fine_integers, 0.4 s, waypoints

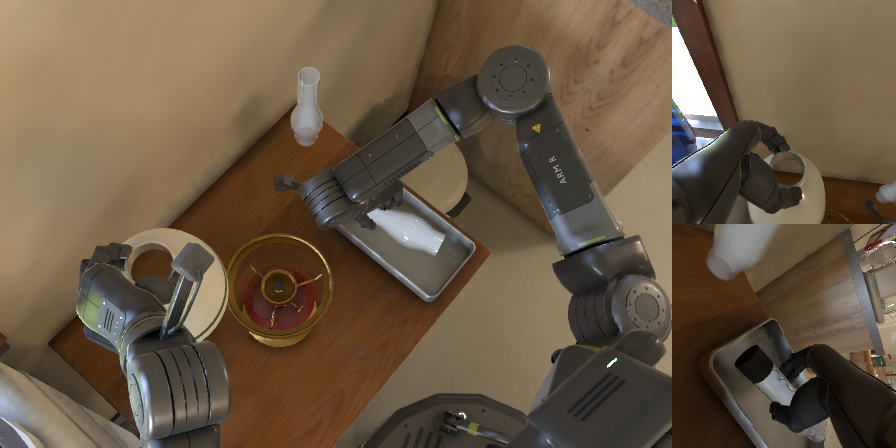R 412 -350 758, -35 7 -93, -7 -100 -5, 29, tips 15 25 124, 24 69 126, 6 70 125, -10 43 56, -22 42 50. L 592 -13 1167, 7 -59 -80, -99 -11 0, 48, tips 15 -14 124, 23 -77 125, 6 -77 125, -10 -43 56, -22 -42 51. Camera 351 158 1933, 9 -36 -93, -92 -39 6
41152,-34953,75817,-30257,934,5512,2948,1478,2505,12389,2419,6867,12563,635,7039,12529,-999,4269,5597,-2192,4187,5046,59238,-1327,116728,19662,-17620,6566,4827,1507,-1356,12448,2300,-7659,12543,607,-7708,12516,-1037,-4293,5610,-2204,-4210,5111

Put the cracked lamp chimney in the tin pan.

41274,-34891,75072,-30259,927,5500,1507,1586,4083,11996,2235,6065,12318,627,6191,12201,-1011,4292,5591,-2157,4189,5036,59185,-1307,116827,19638,-17637,6561,3329,1619,-3160,12129,2256,-6856,12421,558,-6800,12286,-1073,-4249,5570,-2150,-4166,5136
